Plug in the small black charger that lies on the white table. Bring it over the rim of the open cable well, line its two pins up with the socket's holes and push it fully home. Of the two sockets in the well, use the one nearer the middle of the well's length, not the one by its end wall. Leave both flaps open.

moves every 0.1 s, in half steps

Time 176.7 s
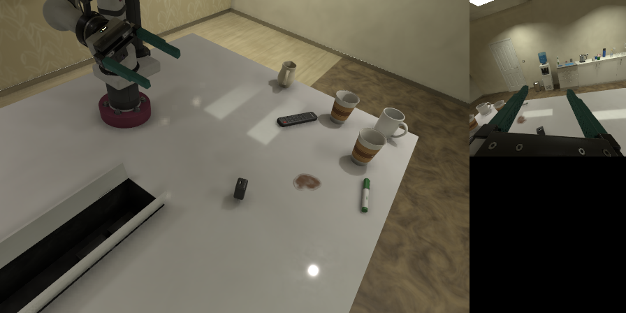C544 R480572382588510453452530417080

R500500500500500500480
R510512502506502503500
R523530503513504507500
R537548507519508512500
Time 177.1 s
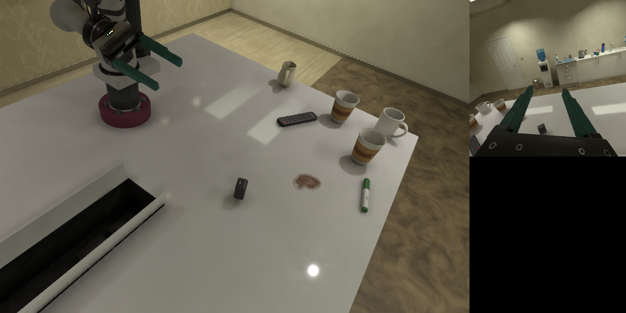C544 R483576382586516452449533420060

R545564510526510516500
R549572511531512518500
R548572513532514519500
R548572515531514521500
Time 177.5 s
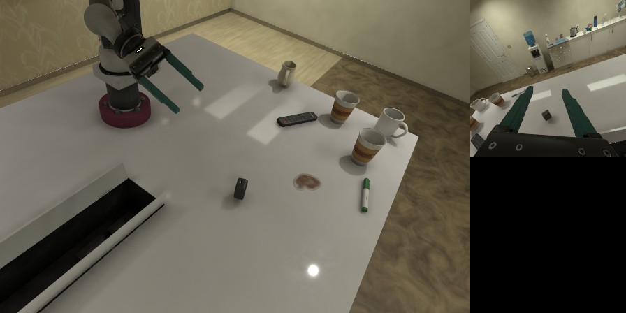C544 R493591385578537450438542434060

R546572514531516521500
R548572513529516522500
R548570513526518522500
R546570514525518523500
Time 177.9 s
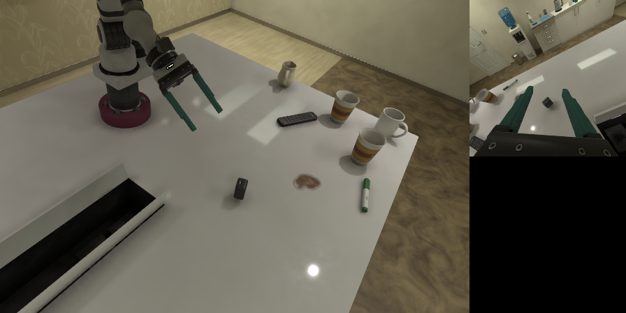C544 R503605387565558450424542450060

R543570514525520523500
R544568511521522525500
R545566513518524525500
R543564514515524524500
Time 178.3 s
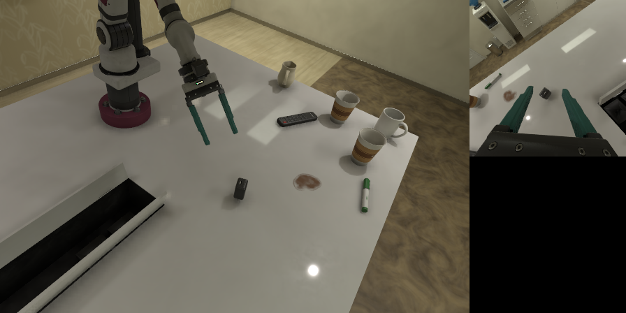C544 R512620390544575451411533470060

R541562514512526524500
R539560512508526523500
R538558511506528521500
R538558511504530521500
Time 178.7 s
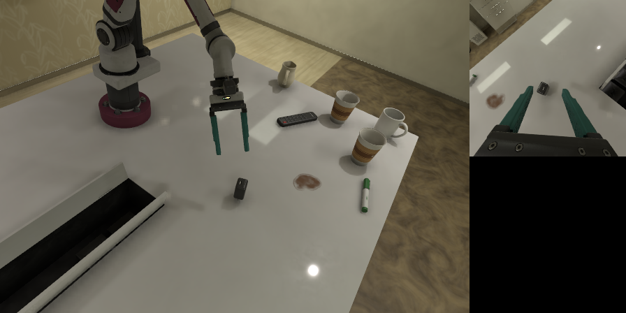C544 R520632392520584449402518491060

R539556510501530521500
R539554510499530520500
R538554511498532518500
R532548511497528514500
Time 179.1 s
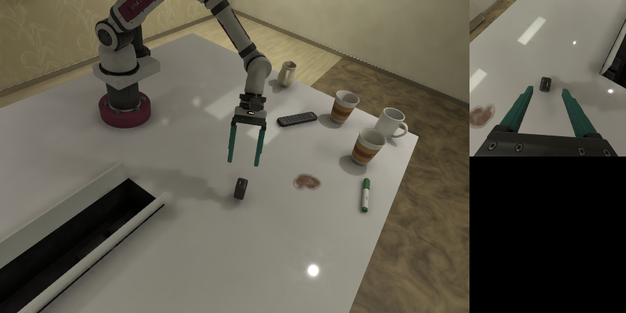C544 R529644395495585447401503514060

R524538511495520510500
R514522506496512504500
hold
R503502500500500500500
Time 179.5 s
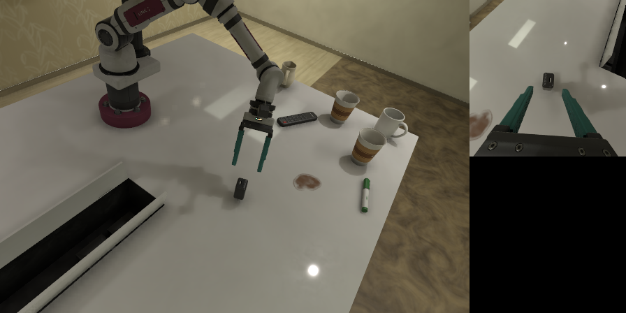C544 R531648396488583446402500522060

hold
R500500500
hold
hold
R500502497
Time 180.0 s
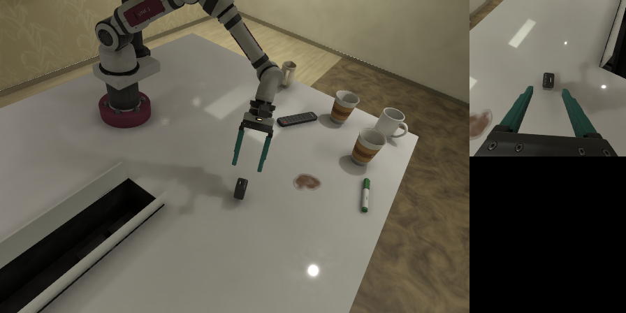C544 R531648396488583446402500521060

R496514487
R494530479500502500500
R491538473
R492540471
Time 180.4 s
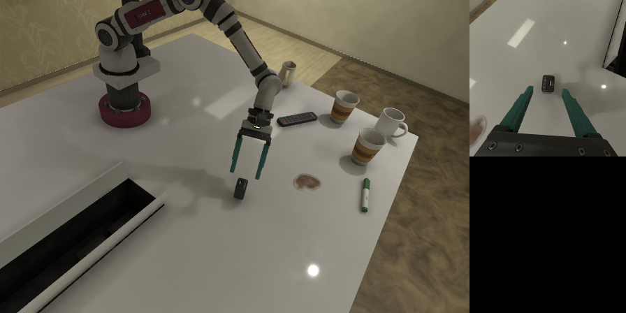C544 R530653392487583446402500522060

R494538473
R494536476
R494532479499500499500
R496526482
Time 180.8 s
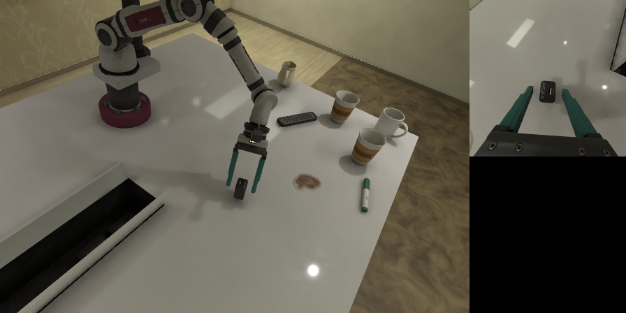C544 R529661387488583446403500522060

R499516490
hold
R500500500
hold
R500500500500500500460
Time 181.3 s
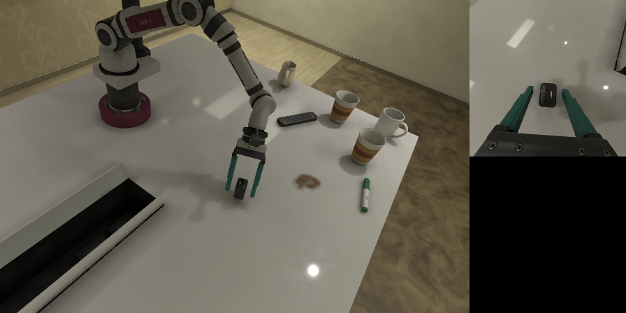C544 R528663385488583446403500522060

R500500500500500500460
R500500500500500500460
R500500500500500500460
R500500500500500500464
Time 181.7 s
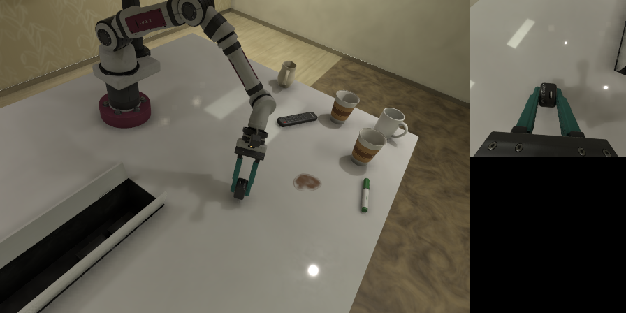C544 R528663385488583446403500522030

hold
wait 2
R489476497500502500500
R475452491500504500500
R461430485500506500500
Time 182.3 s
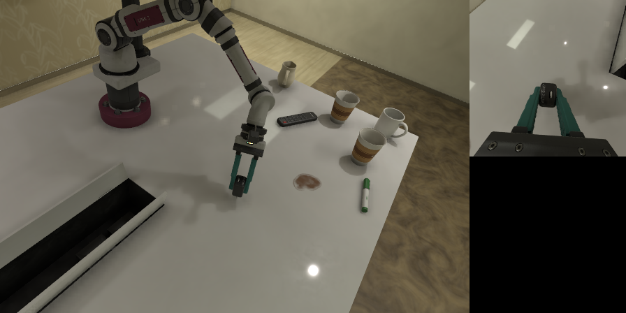C544 R526658385488583446403501523029

R448422480501508501500
R434424474500508503500
R422436470500508503500
R409454465500512503500
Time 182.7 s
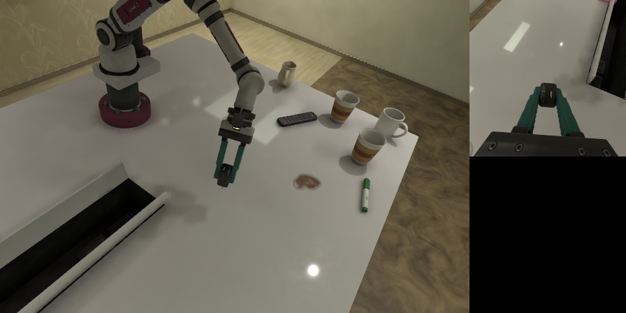C544 R513643379485583447404501528029

R402470463500516503500
R398484462499516501500
R395492462499514501500
R395498462500512503500
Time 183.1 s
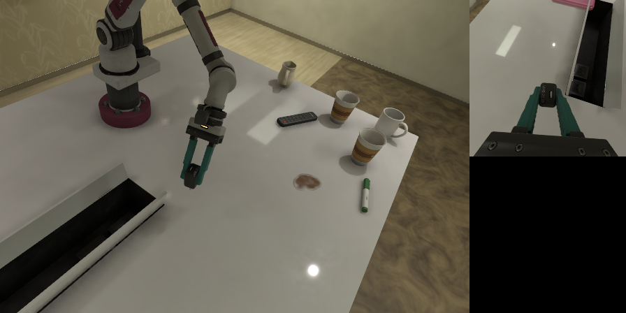C544 R492639371480583448407501537029

R398498462500512503500
R396500460500512503500
R396498460499512501500
R396498460499512501500
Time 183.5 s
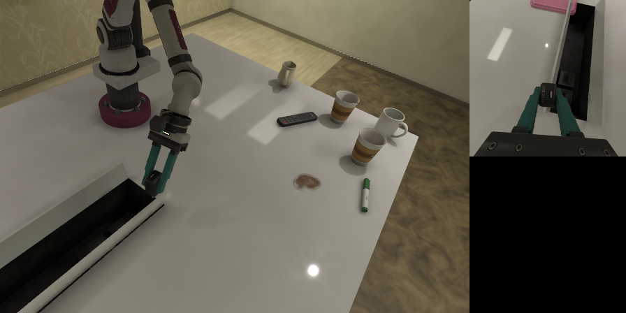C544 R471639363476583450410500544029

R395498462499512501500
R395500462500514503500
R398506462500514503500
R406522465499512501500
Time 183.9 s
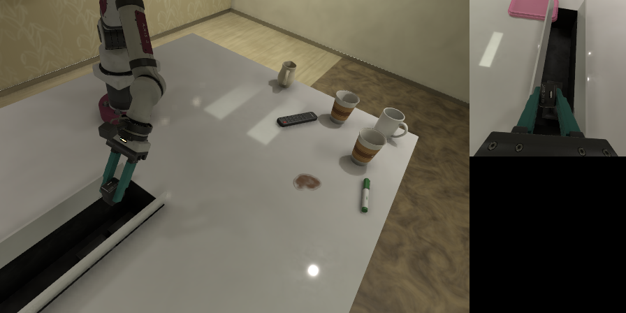C544 R450640355471583453415500552029

R416542469499510501500
R441566479
R465582486
R485592495
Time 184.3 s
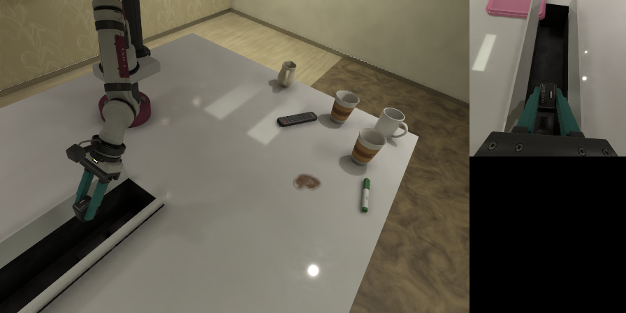C544 R437653350468583454417499556029

R496592498
R500578500
R501556501
R501530501
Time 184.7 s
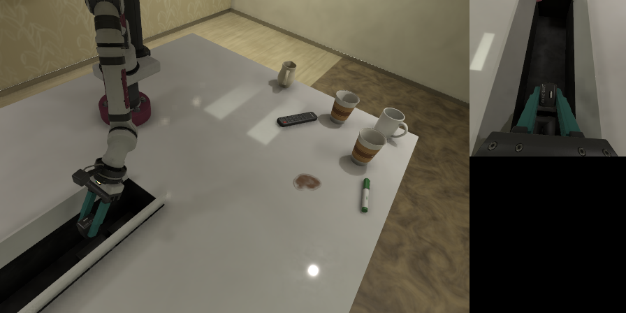C544 R436669350468583454417499556029

hold
hold
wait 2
R500518500500502500500
R500538497
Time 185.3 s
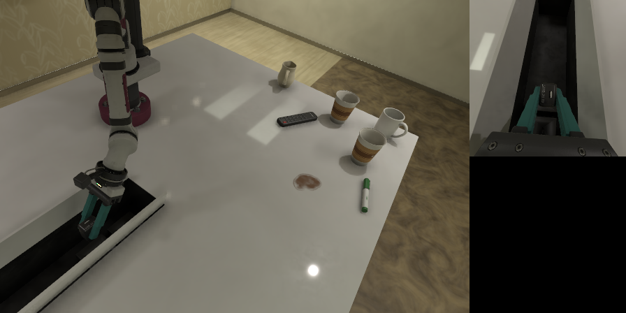C544 R436671350468583454417500556029

R500554497
R500558500
R500550500
R501542499
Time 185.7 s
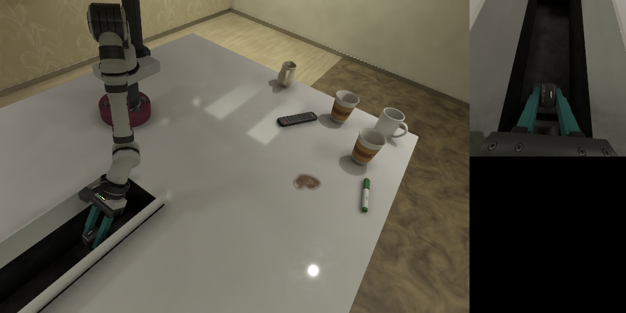C544 R436682349468583454418499557029

R501534499
R500528500
R500522500
R500516500
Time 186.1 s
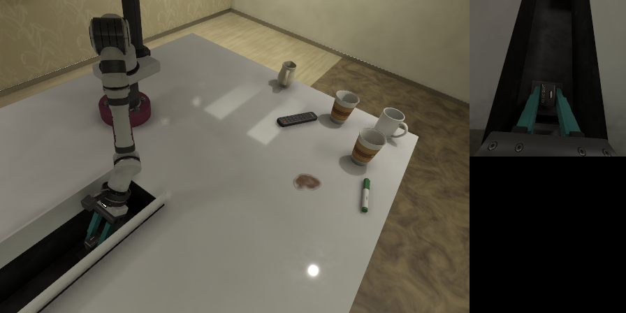C544 R436689349468583454418500557029

R501510501
hold
hold
R500500500501502499500
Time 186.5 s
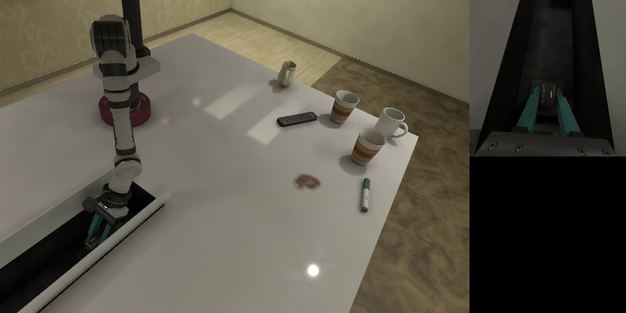C544 R436690349468583454418500557029

hold
hold
R500508500
R500516500
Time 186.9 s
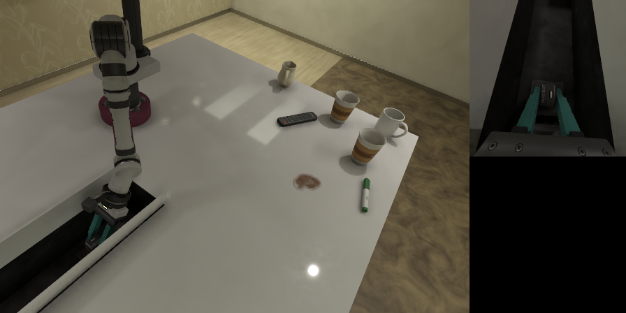C544 R436690349468583455418500557029

R501520501
R501520501
R501522501
R500524500
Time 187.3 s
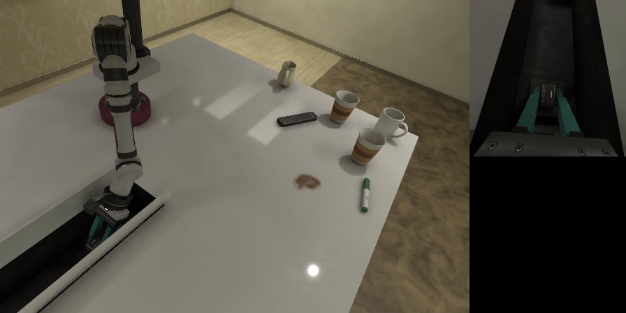C544 R436693349467583454418499557029

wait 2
R500508500
R500500500
hold
R500498500
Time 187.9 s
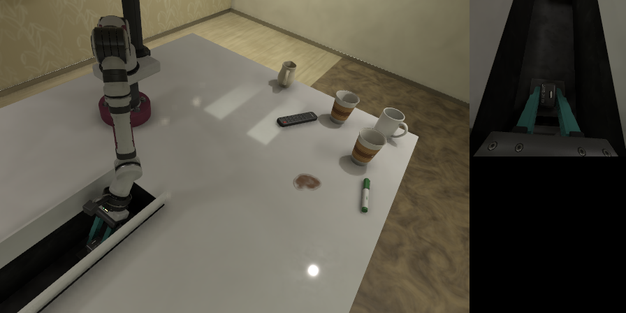C544 R436693349468583455418500557029

hold
hold
R500498500500500500531
hold
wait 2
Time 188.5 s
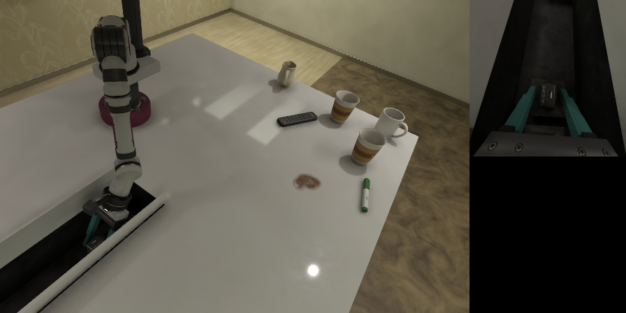C544 R436693349468583455418500557058

hold
hold
R503488506
R511464514
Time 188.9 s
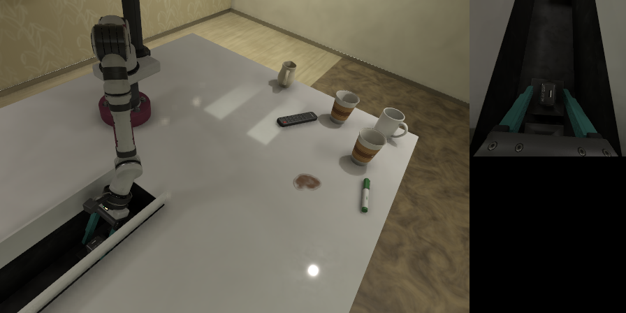C544 R437691350468583454418500557060

R516438520
R516422523
R515408522
R512398519
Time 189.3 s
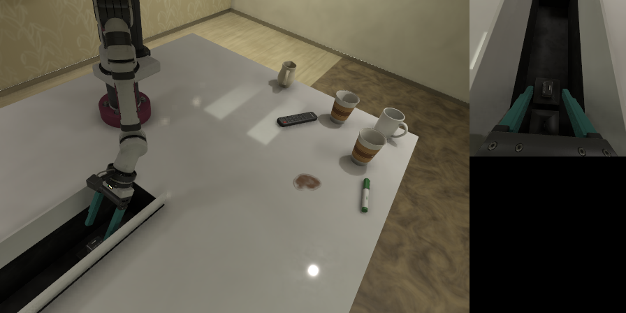C544 R440673354468583454418500557060

R511392517
R509390516
R508400514
R508418512
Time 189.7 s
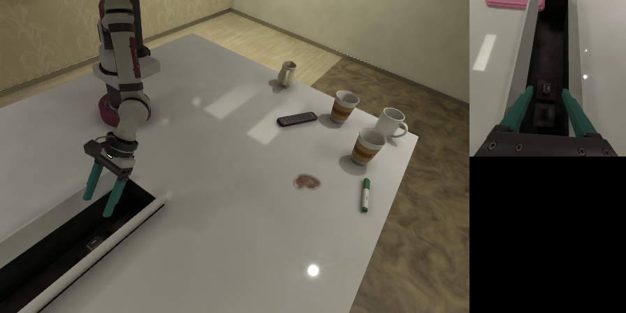C544 R442652358468583454418500557060

R504444507
R501472504
hold
hold
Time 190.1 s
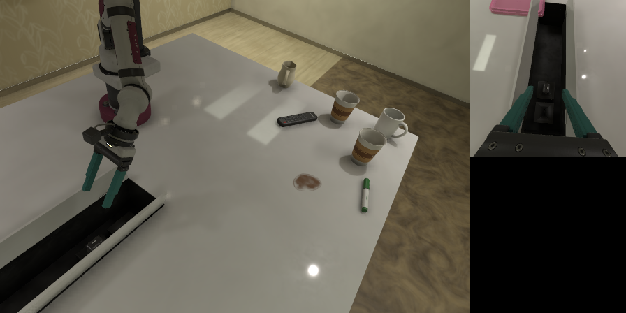C544 R443646359468583455418500557060

hold
hold
hold
hold
